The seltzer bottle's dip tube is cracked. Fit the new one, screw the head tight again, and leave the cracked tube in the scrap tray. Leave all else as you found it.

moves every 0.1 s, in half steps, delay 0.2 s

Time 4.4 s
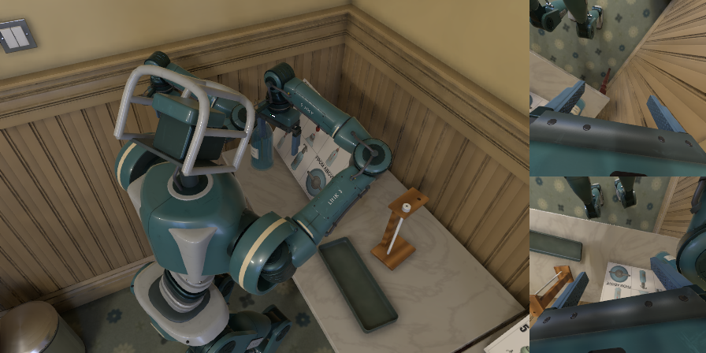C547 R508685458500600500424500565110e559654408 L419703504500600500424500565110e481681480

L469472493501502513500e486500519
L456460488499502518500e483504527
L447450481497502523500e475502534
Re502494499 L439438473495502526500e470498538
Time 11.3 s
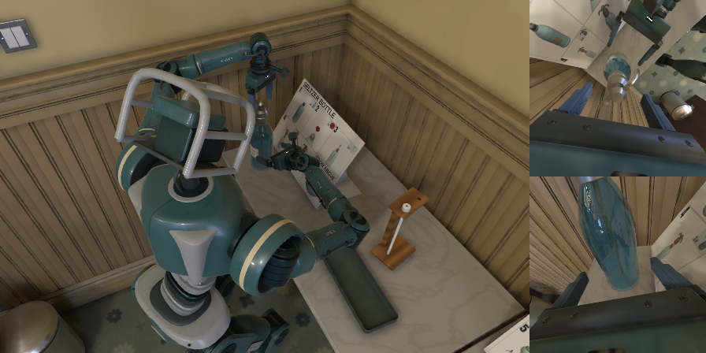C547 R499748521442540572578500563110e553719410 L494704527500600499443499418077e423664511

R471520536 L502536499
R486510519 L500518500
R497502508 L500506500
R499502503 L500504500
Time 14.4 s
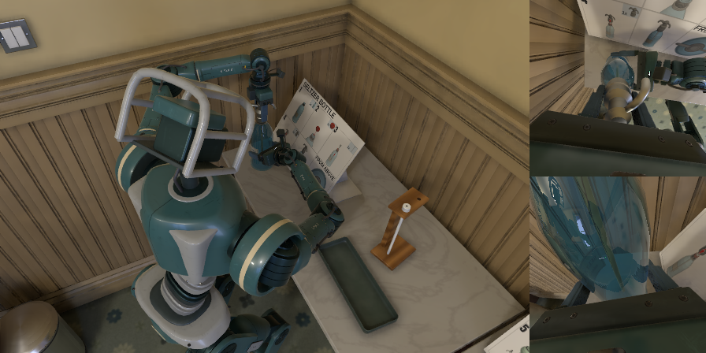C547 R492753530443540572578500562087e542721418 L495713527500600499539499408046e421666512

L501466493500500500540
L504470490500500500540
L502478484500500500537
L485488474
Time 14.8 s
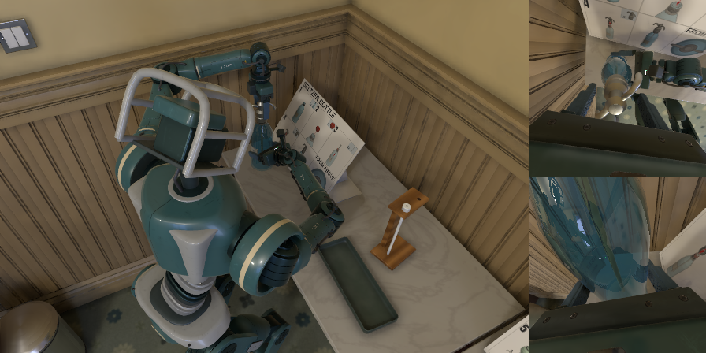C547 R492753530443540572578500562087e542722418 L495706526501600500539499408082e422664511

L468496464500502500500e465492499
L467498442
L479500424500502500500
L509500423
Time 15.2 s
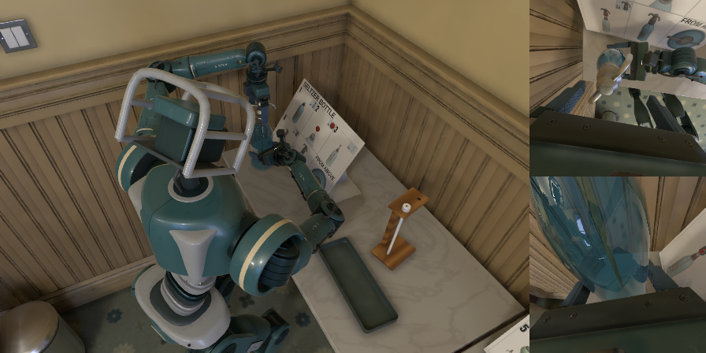C547 R492753530443540572578500562087e542722418 L490704517501600500538500408110e416662510

L539500432499502503500
L566500455498504501500
L580500484
L576500521500502500500
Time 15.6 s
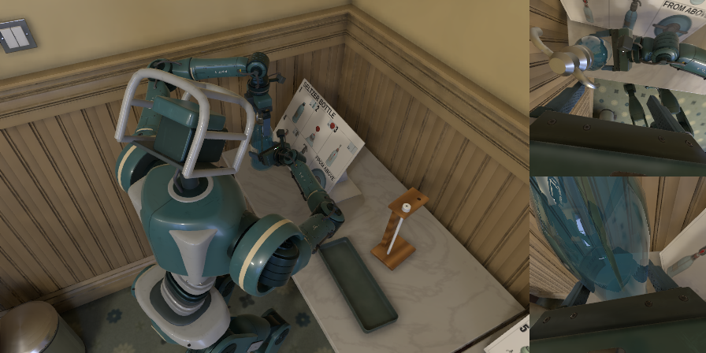C547 R492753530443540572578500562087e542722418 L498704503500600500536500407110e424660510

L562502550500504500500
L532502573
L500502582
L463500572502504499500
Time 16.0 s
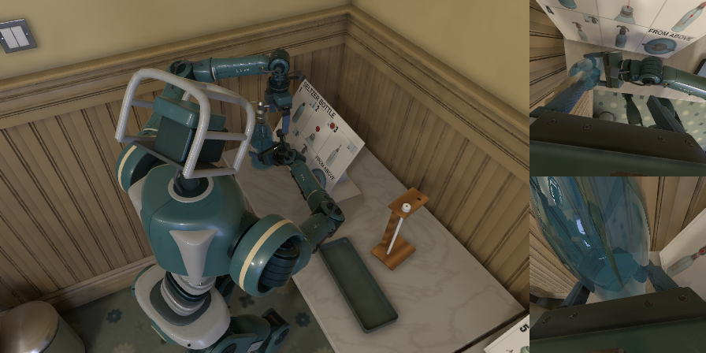C547 R492753530443540572578500562087e542722418 L510704512500600499535499406110e436661508

L433500554e439500514
L418500521500502500500e419498514
R500500500 L417500487500502500500
L433502452500502500500
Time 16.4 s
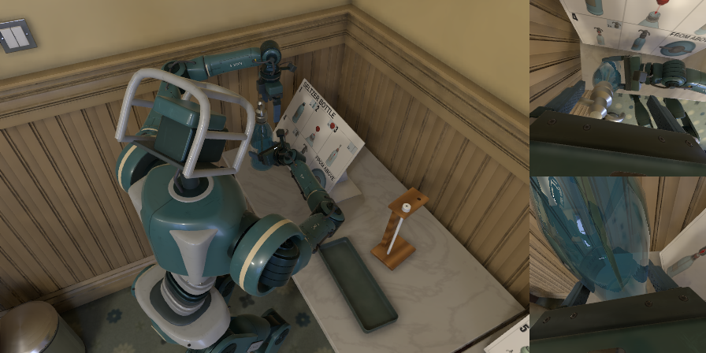C547 R492753530443540572578500562087e542721418 L498704523500600500533499406110e425662510

L458500429500502500500
L492498419
L524498423499502503500
L557500444498504501500
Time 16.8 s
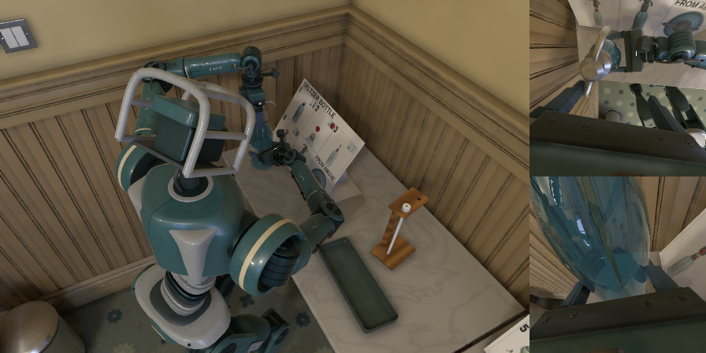C547 R492753530443539572578500563087e542722418 L489704510501600500532500405110e415662510

L577500470
L578500506500502500500
L571500540500504500500e566496486
L545500566e541500489
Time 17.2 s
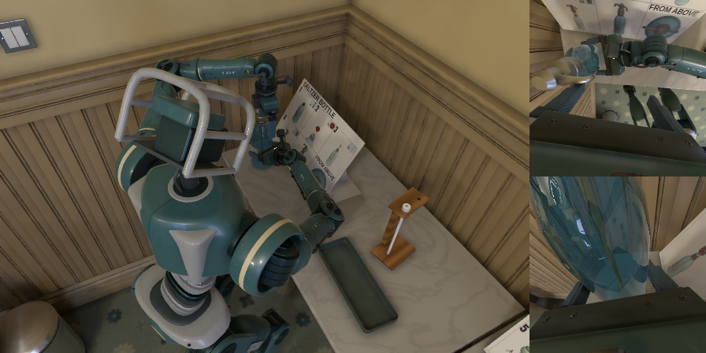C547 R492753530443539572578501562087e542722418 L504704503500600500530500405110e429660509

L513500579e514506498
L476500577502504499500
L448502563
L426502535500502500500
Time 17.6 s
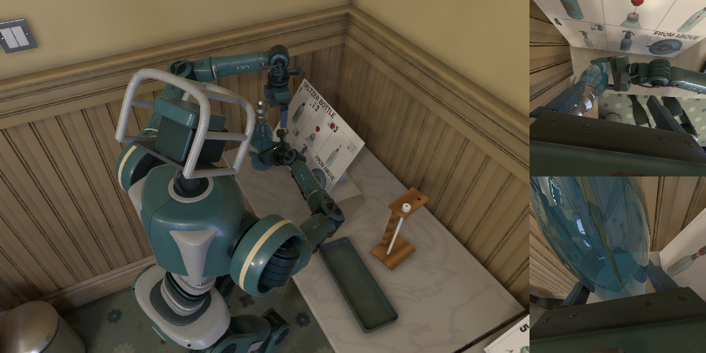C547 R492753530443540572578500562087e542721418 L507704519500600499527500404110e433661508

L416500502500502500500
L425500464500502500500
L444500437500502500500
L479500422
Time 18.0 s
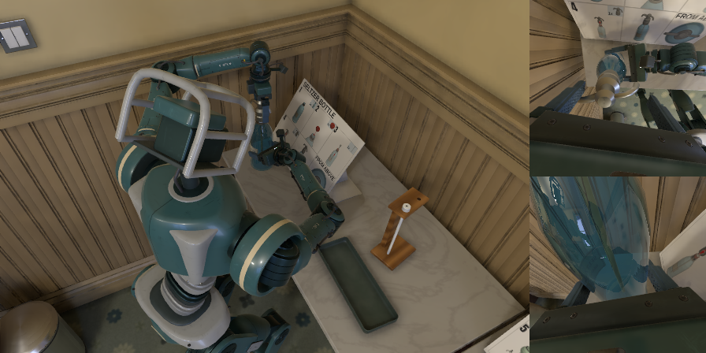C547 R492753530443540572578499562087e542722418 L491704519500600500525500403110e417663511

L510500420498502501500
L543500432498504501500e545482494
L566500455
L579498491500502500500
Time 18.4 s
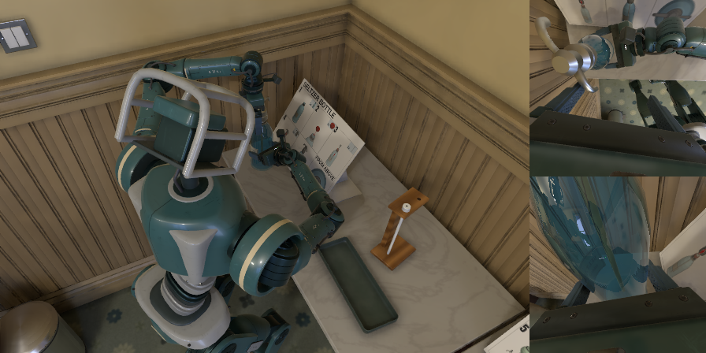C547 R492753530443540572578500562087e542722418 L492704504500600500524500403110e418661510

L577498524500504500500
L557500554
L529500575
L492500581499502498500
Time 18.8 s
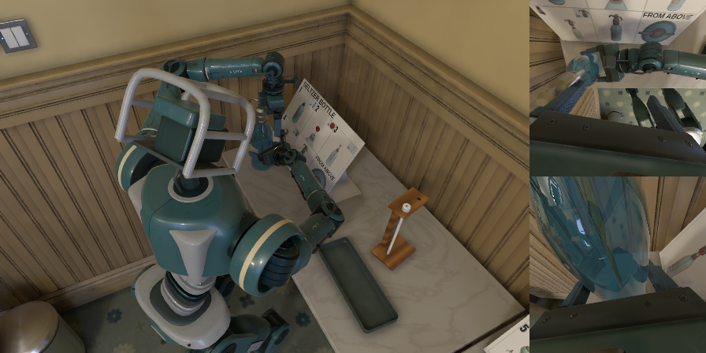C547 R492753530443540572578500562087e542722418 L507704508500600500522500402110e433660508

L461500573499504498500
L432500550502504499500
L420500520
L434500497
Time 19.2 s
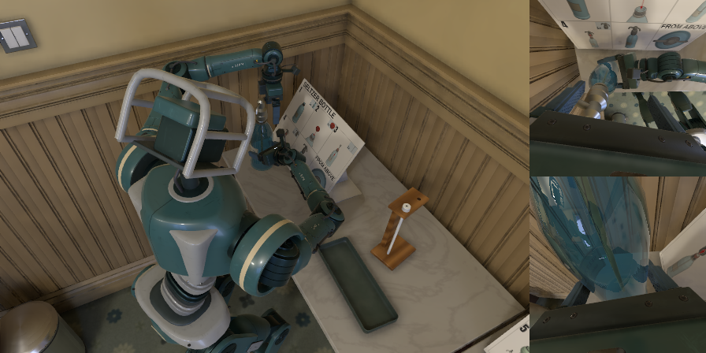C547 R492753530443540572578500562087e542721418 L500704522500600499520499402110e427662510

L455502486
L477502486
L491500493498502501500e490494498
hold
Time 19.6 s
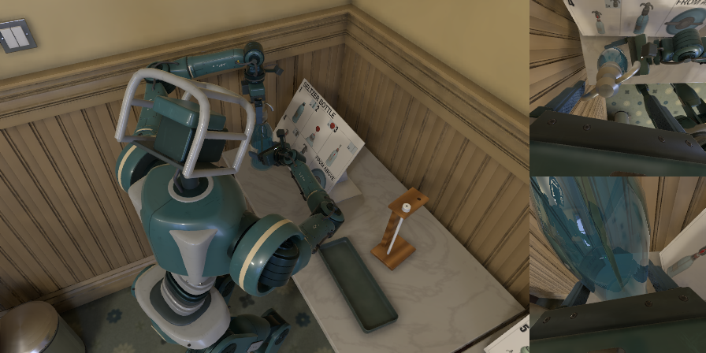C547 R492753530443539572578500562087e542722418 L489704520501600500520500402110e416664511

hold
L499500498
hold
L501502502500500500460
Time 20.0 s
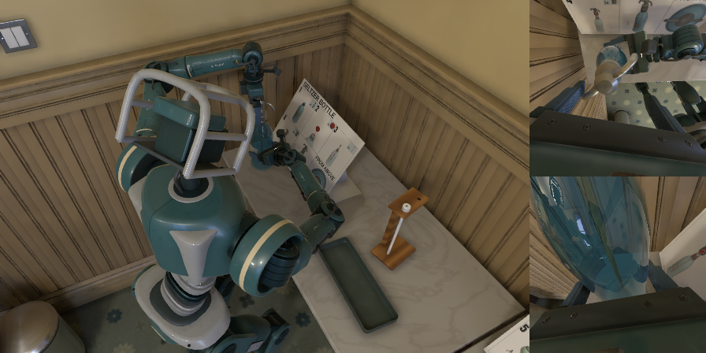C547 R492753530443539572578500562087e542722418 L489704520500600499519499402110e415663510

L513512516500500500460
L525524529500500500460
L525530529500500500460
L518528523502500499463
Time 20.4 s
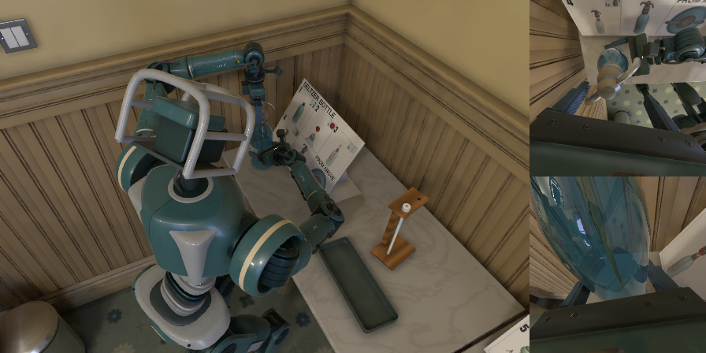C547 R492753530443539572578500562087e542722418 L492707523500600499519499402088e418664511

L512518512
L505508507
hold
hold
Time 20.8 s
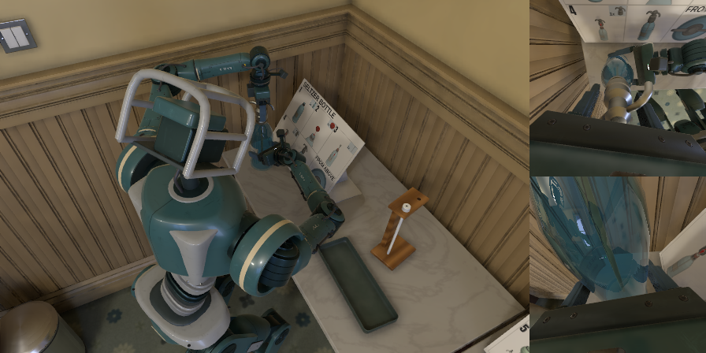C547 R492753530443539572578500562087e542722418 L494711527500600500519500402052e421666511

hold
R500500500500500500523 L500500500500500500460
L502500499500500500460
L502500499500500500460
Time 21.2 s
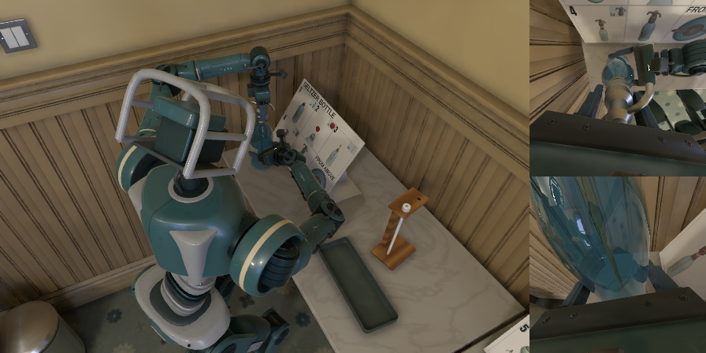C547 R492753530443539572578500562092e542722418 L494711527500600500519500402048e421666511

L500500500500500500490
L500500500500500500490
L500500500500500500490
L500492500
L500478500
